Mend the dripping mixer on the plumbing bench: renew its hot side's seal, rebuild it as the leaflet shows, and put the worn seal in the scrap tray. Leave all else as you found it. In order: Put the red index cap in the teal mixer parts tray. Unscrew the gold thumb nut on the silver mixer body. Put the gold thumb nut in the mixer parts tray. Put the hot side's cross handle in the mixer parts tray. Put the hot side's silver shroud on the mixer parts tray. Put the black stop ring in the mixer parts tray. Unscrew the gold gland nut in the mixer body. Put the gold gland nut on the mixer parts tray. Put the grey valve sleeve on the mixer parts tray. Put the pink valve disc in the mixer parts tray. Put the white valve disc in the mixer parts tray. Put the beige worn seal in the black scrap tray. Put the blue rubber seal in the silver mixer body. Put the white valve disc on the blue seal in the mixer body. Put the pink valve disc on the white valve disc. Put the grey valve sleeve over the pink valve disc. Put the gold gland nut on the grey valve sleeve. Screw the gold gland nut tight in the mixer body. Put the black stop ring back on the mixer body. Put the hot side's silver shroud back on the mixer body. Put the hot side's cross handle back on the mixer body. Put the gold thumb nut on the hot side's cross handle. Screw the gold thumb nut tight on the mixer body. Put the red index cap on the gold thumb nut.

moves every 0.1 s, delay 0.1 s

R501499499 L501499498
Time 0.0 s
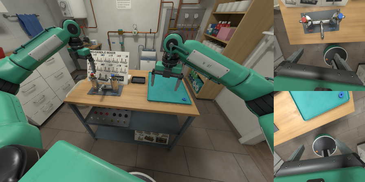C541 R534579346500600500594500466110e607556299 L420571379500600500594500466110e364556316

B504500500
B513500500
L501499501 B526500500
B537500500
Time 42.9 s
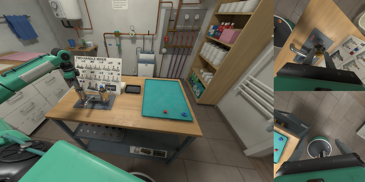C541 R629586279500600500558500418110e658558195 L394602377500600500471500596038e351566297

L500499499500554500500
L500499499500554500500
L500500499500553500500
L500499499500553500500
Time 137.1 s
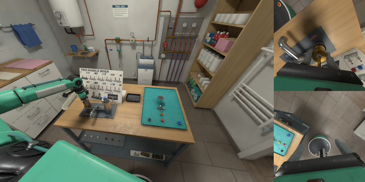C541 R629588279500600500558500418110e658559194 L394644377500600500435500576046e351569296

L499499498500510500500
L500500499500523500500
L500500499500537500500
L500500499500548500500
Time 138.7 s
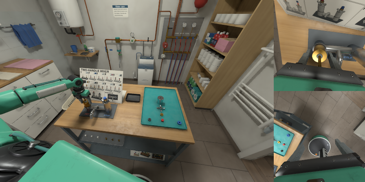C541 R629588279500600500558500418110e658559194 L394644377500600500597500477062e351570297

L500499498500553500500
L500499499500553500500
L499499499500554500500
L500500499500554500500
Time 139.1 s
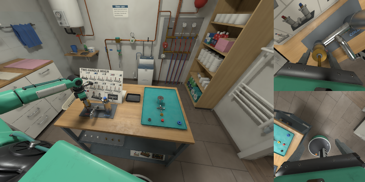C541 R629588279500600500558500418110e658559194 L394644377500600500552500415062e351570297

L500499499501553500500
L500499499501553500500
L500498499500554500500
L500499500500554500500
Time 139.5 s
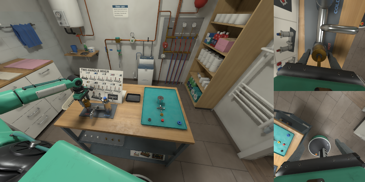C541 R629588279500600500558500418110e658559194 L394644377500600500475500403062e351570296

L500499500500554500500
L500499499500554500500
L500499499500553500500
L500499499501552500500
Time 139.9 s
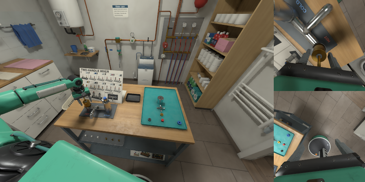C541 R629588279500600500558500418110e658559194 L394644377500600499413500451062e351570297

L500499499501543500500
L499499498500531500500
L499499499500516500500
L500499499500505500500
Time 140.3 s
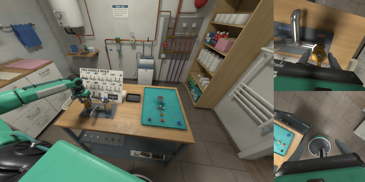C541 R629588279500600500558500418110e658559194 L394644377500600500401500512062e351570297

hold
L500499499500500500493
hold
L500499499500500500493
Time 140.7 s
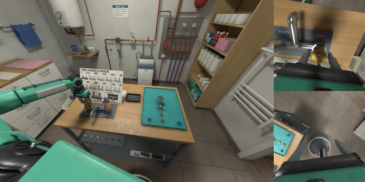C541 R629588279500600500558500418110e658559194 L394644377500600500401500516058e351570297

L500499499500500500493
L500499499500500500493
L499499499500500500493
hold
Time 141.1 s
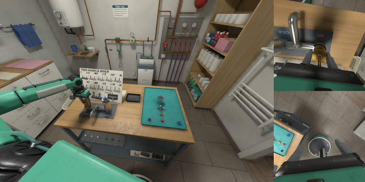C541 R629588279500600500558500418110e657559194 L394644377500600500401500517047e351570297

hold
L499499499500499500493
L499498499
L499497499500498500500
L499497499500491500500
L499497499500480500500
